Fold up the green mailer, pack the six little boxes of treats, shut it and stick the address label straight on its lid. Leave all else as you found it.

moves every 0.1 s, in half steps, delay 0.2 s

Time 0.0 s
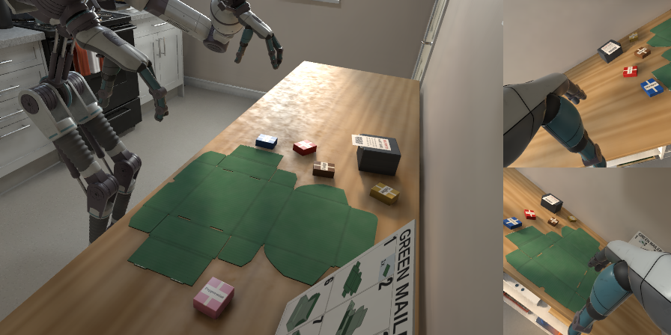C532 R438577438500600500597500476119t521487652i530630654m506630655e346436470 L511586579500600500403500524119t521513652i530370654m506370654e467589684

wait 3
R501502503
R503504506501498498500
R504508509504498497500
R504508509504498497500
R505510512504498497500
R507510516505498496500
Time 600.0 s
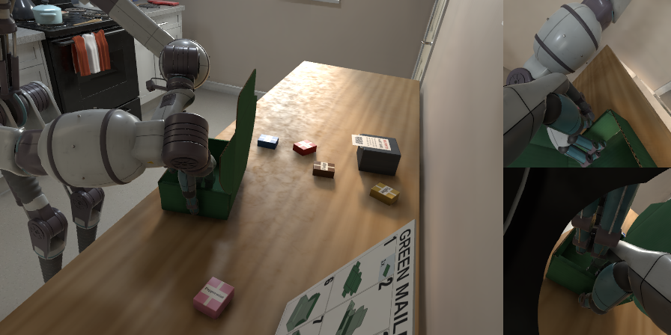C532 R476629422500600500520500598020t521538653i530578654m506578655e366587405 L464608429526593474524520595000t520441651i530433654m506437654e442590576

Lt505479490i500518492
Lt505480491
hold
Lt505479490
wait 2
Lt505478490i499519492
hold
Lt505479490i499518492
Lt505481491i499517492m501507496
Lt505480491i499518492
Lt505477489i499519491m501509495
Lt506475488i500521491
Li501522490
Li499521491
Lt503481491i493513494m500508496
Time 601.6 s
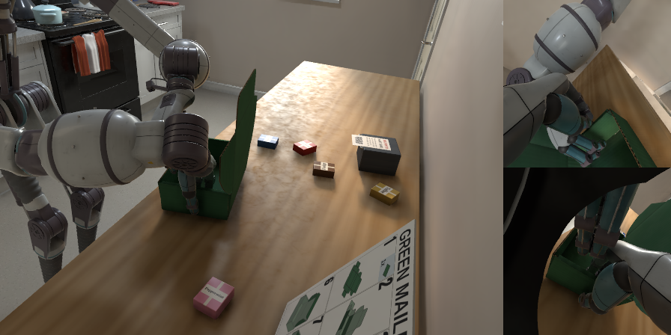C532 R476630422500600500520500598020t521538653i530578654m506578655e366587405 L464608429526593474524520595000t522440651i536436654m507437654e442590576

Lt503484493i493509496m500508496
Lt504484493i496512495
Lt505486494i498513494m501508496
Lt504489495i498511495m501507496
hold
Lt505486494i497513494m501508496
Lt505482491i497516492m501510495
hold
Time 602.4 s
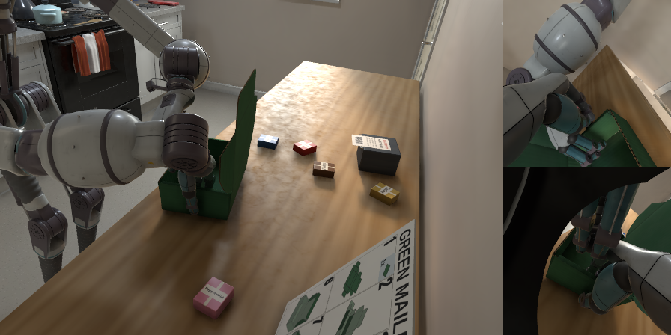C532 R476630422500600500520500598020t521538653i530578654m506578655e366587405 L464608429526593474524520595000t519438650i531435654m506435654e442590576

hold
Lt507480491i499518492
Lt507480490
Li500518492
Lt508481491i501518492
hold
Lt507482491
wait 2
Lt508479490i501519491m502511494
Lt508478489i501520491m502512494
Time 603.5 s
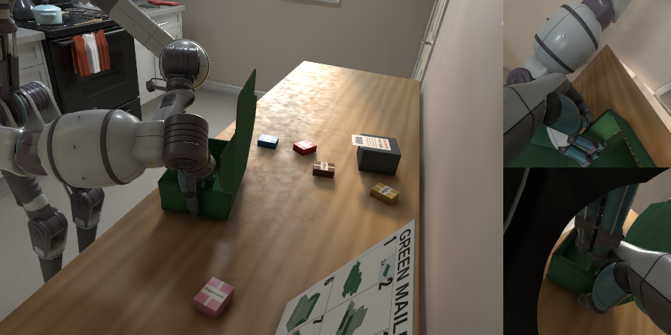C532 R476630422500600500520500598020t521538653i530578654m506578655e366587405 L464608429526593474524520595000t517438649i528434654m505435655e442590576

Rt500499500i500502500m500502499 L499500502500498500500m501511494
Rt500495500i500505500m500505499 L495496529500488504500t503494497i495506497m500499499
R500498500t500492500i500508500m500508500 L491490561499478506500t500531506i495474505m500473503
R496478503t500490500i500510500m500510500e499490490 L495488579499474506500t499553507i498452504m500460502
R494456503t500489500i500511500m500511500 L500490582501472507500t499559507i499452503m499457501
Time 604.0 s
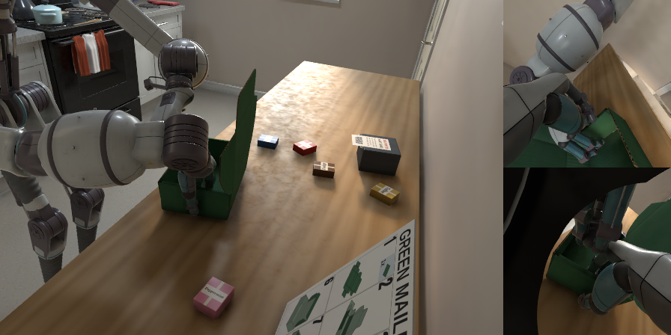C532 R476630422500600500520500598029t521533653i530583654m506583654e366587405 L463607436526593476515521597000t519435647i532437652m505431654e441592582

R496446500t500489500i500511500m500511500 L508492580501472507500t502540500i498472499m501476498
R494450499t500489500i500511500m500511500 L510498576501472507500i498487498m501488498
R494448499t500489500i500511500m500511500 L518498576501472507500
R494448499502502501500t500488500i500511500m500511500 L521498578501472507500
R487462486502514501500 L523500579501472507500
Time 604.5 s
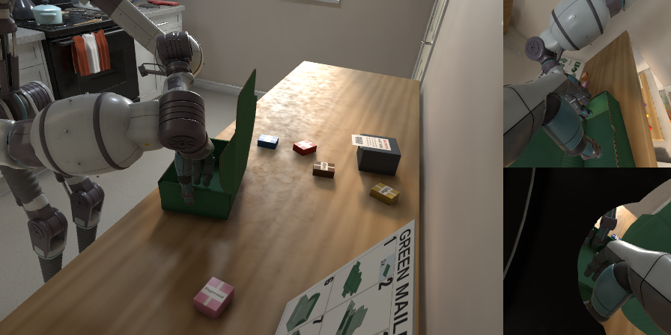C532 R474616422501600500520500598064t521516653i530601654m506601654e365583401 L465605457525595482488522597091t521498654i530387655m506386654e435596599

R479478468500530500500 L524500577501472507500e484500558
R476486453500538500500 L527500574501472507500
R476488448503538499500 L530500574501472507500
R483490447501538498500 L533502573501472507500
R487496449500538500500 L536506575502470508500
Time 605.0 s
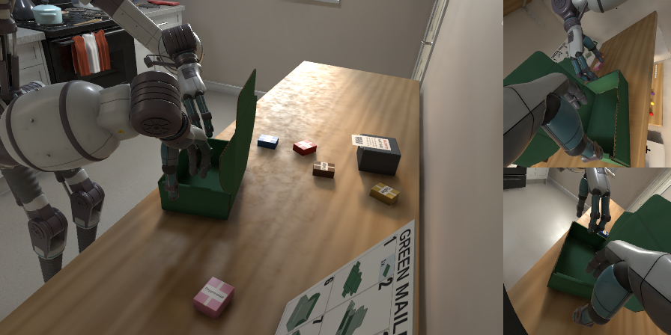C532 R470609413501600500544500590080t521508653i530608654m506608654e355584396 L472605479522597487462521590092t521499654i530386654m506386654e429596615

R491498450500538500500 L541506575502470508500
R493500446501538498500 L541506571501472507500
R496504445501536498500 L546508566501472507500
R501504444499536497500 L549510564501472507500
R508504445498538499500 L555510562501472507500
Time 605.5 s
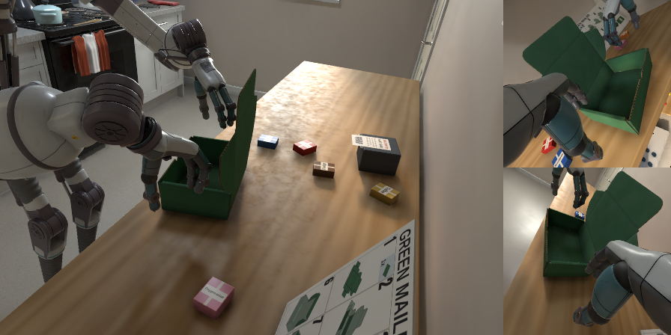C532 R467609399501600501572499569080t521508653i530608654m506608654e345586392 L483607498517598492438517577092t521499654i530386654m506386654e425595626

R510506448500538500500 L557514559501472507500
R512508449499538497500 L560516556501472507500
R515510449499538497500 L563518551501472507500
R518510451498538499500 L567520544502472505500
R522512453498538499500 L569522536502472505500
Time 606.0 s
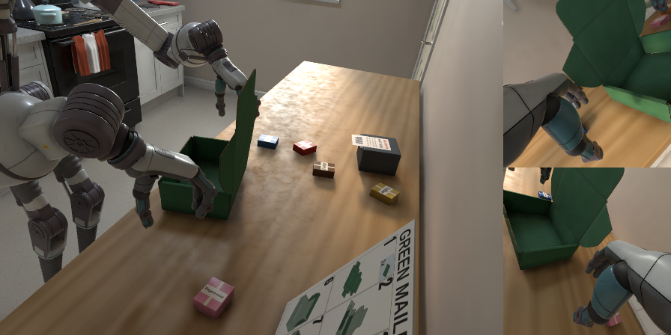C532 R470611385502600501592498539080t521508653i530608654m506608654e340586391 L498611514511599496419512558092t521499654i530386654m506386654e423594630

R524514456498538499500 L573526524501472507500e514502474
R526514457499538497500 L576530512501470507500
R530516457499538497500 L574534498502472505500
R533518461498538499500 L569534486500474504500
R535516462498538499500 L544522486501482503500
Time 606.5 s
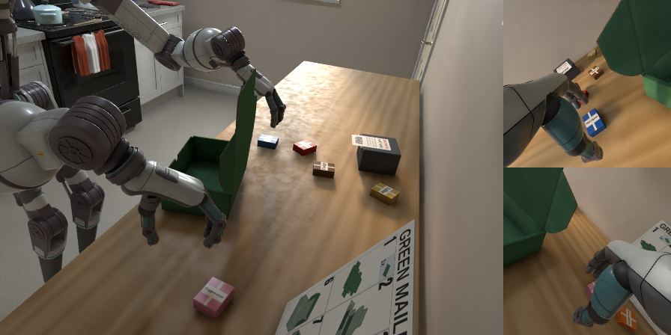C532 R477615372503600501600497501080t521508653i530608654m506608654e343588393 L519619519504600498406504533092t521499654i530386654m506386654e427596621

R538516464498538499500 L517508494
R538516468498538499500
R539514471496538498500
R540516472496538498500
R540518472498536499500
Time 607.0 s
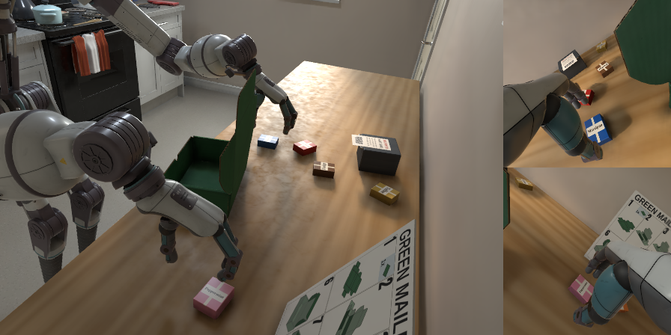C532 R486618363503600500595497470080t521508653i530608654m506608654e352588397 L523621518503600499404503527092t521499654i530386654m506386654e429597615

R528514481498524499500
hold
hold
L498498499
hold
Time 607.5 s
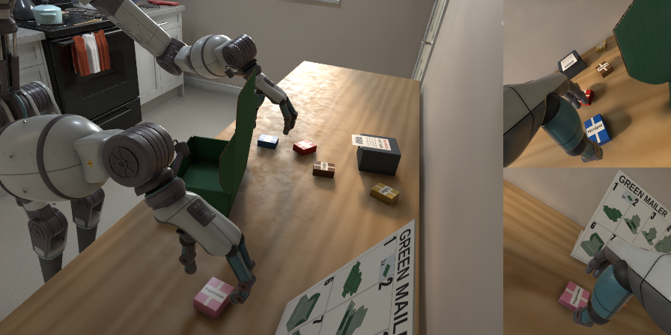C532 R492621359504600499588496453080t521508653i530608654m506608654e358588401 L523621518503600499404504527092t521499654i530386654m506386654e429597615

hold
L503500499
hold
hold
hold
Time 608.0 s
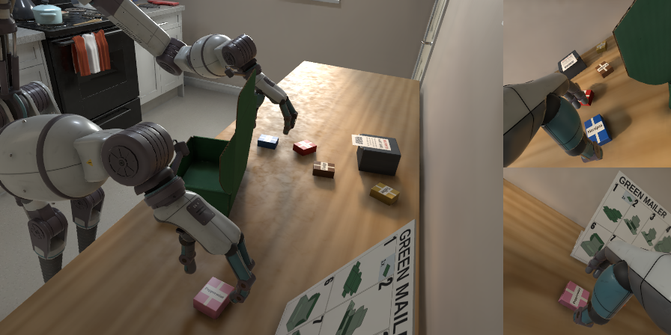C532 R492621359503600499588496453080t521508653i530608654m506608654e358588401 L523621518503600499404504527092t521499654i530386654m506386654e429597615

hold
R502512501 L500512500
R501524503 L500524500
R501532503 L500532500
R501528503 L500528500
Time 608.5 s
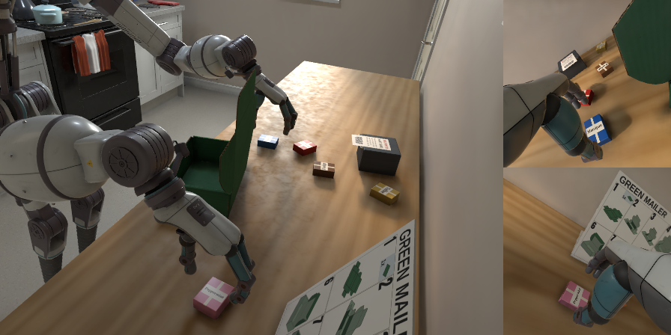C532 R492624359503600499588496453080t521508653i530608654m506608654e358589401 L523624518503600499404503527092t521499654i530386654m506386654e428597615

R501528503 L499528502
R501530503 L499528502
R501530503 L500528500
R501528503 L500526500
L500518500
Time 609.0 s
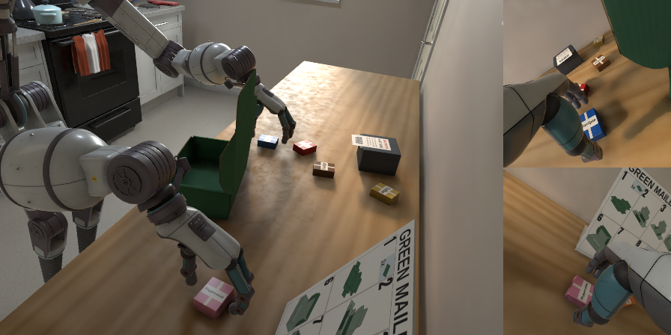C532 R492631359503600499588496453080t521508653i530608654m506608654e358591403 L523631518503600499404504527092t521499654i530386654m506386654e426600615

R500504500
R500498500 L500500500
Le502496505
hold
hold
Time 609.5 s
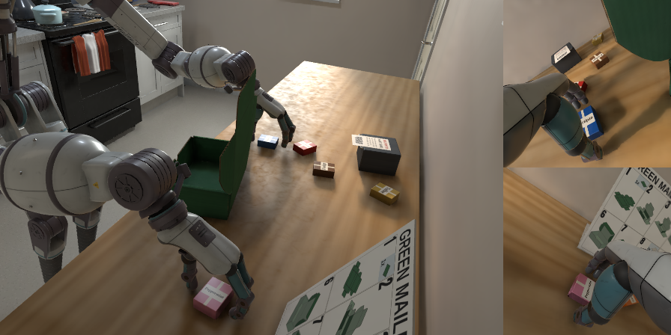C532 R492633360503600499588496453080t521508653i530608654m506608654e358592404 L523634518503600499404504527092t521499654i530386654m506386654e425600615

hold
hold
L497500501
R498498499
hold
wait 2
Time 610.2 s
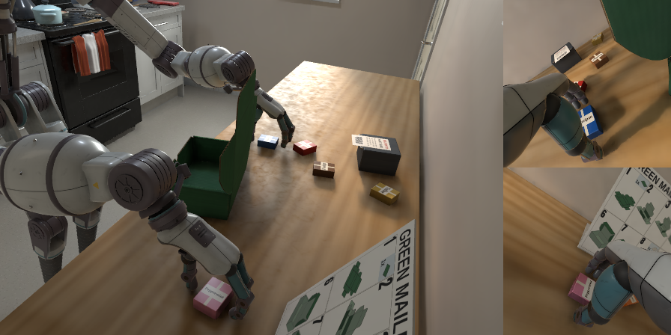C532 R492633360504600499588496453080t521508653i530608654m506608654e357592404 L523633518503600499404504527092t521499654i530386654m506386654e425600616

Rt501505500i500496500m500497500 Lt500498499i500505500m500504500
Rt501507500i500494500m500495500 Lt500497500i500506500m500505500
Ri500494500m500495500 Lt500496500i500506500m500505500
Rt500505500i500495500m500495500 Lt500495500i500506500m500505500
Rt500504500i500495500m500495500 Li500506500m500505500
Rt500504500i500495500m500495500 Lt500496500i500506500m500505500
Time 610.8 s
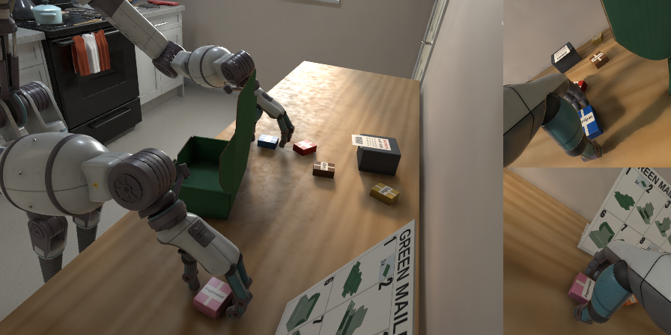C532 R492633360503600499588496453065t522516653i530600654m506602654e357592404 L523633518503600499404504527079t522493653i530395654m506393654e425600616

Rt500504500i500495500m500495500 Lt500495500i500505500m500505500
Rt500504500i500495500m500495500 Li500505500m500505500
Rt500504500i500495500m500495500 Lt500496500i500505500m500505500
Rt500504500i500495500m500495500 Lt500495500i500505500m500505500
Rt499504500i500496500m500495500 Li500505500m500505500
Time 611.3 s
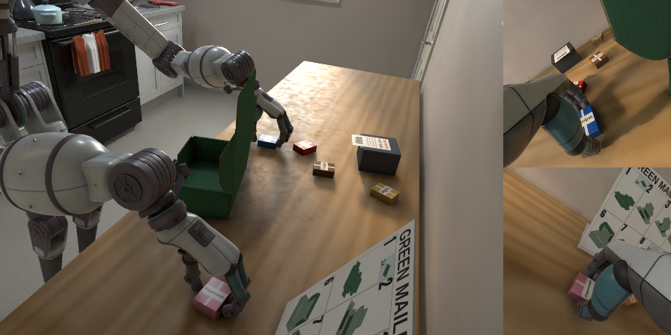C532 R492633360504600499588496453051t522521653i530592654m506594654e357592404 L523633518503600499404504527065t522487653i530403654m506401654e425600616

Rt499504500i500495500m500495500 Lt500495500i500505500m500505500
Rt500499500i500501500m500495500 Lt500501500i500499500m500505500
Rt500504500i500498500m500499500 Lt500498500i500501500m499500500
Rt501511499i500495499m500499499 Lt500492499i500504499m500501499
Rt501516497i500491498m500498498 Lt500485499i500508499m500503499
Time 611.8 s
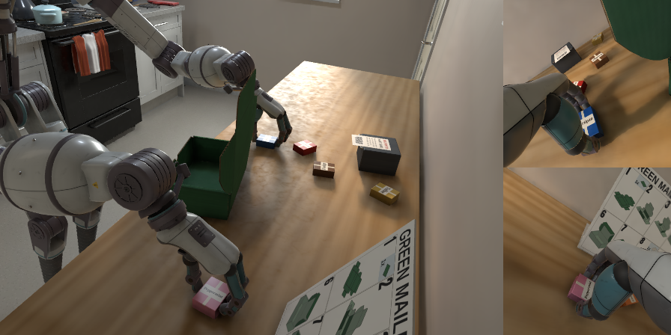C532 R492633360504600499588496453048t521522653i530591655m506589655e357592404 L523633518503600499404504527060t522486653i530405655m506405655e425600616

Rm500496499 Lt501485499i500509499m500504499
Rt501514497i500490498m500494499 Lt501485499i500510499m500506499
Rt501514498 L500498500
hold
hold
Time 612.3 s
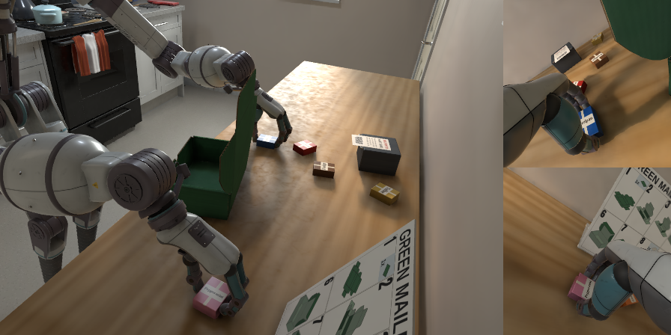C532 R492633360503600499588496453045t521524653i530590654m506590654e357592404 L523633518503600499404504527057t521484653i530407654m506405654e425600616

hold
R495482504500498500500 L478474506500498500500
R488466509500494500500 L455450512
R482458513500492500500 L439440507498498499500
R478464515500492500500 L430448498500496500500
R475470516500492500500 L427456487
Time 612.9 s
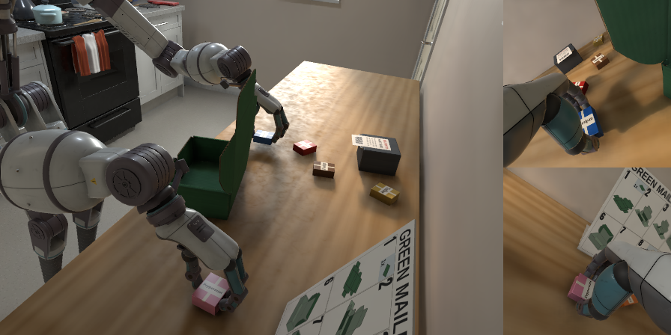C532 R490627361504600498590496456045t521524653i530589654m506590654e355591402 L515625520504600498404504526057t521484653i530407655m506405654e423600620

R476474519502492501500 L431458476502498501500
R475476520502492501500 L433462463501496503500e503506481
R474474522500492500500 L436466454
R473478524500492500500 L441470445502498501500
R474480527502492501500 L446476436502498501500
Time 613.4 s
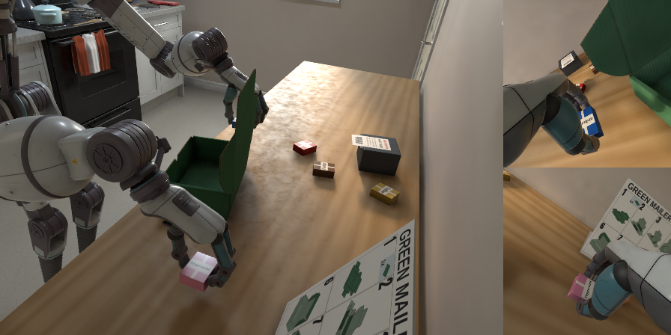C532 R484621366504600498593496462045t521524653i530589654m506590654e347592399 L498615514504600498403504523057t521484653i530407655m506405654e422602617

R472482526502492501500 L453478431500496500500
R471484528501492503500 L458482427
R472486530502492501500 L463486422501498503500e514508425
R474484531502492501500 L468486421502496501500
R475486529502492501500 L474490422
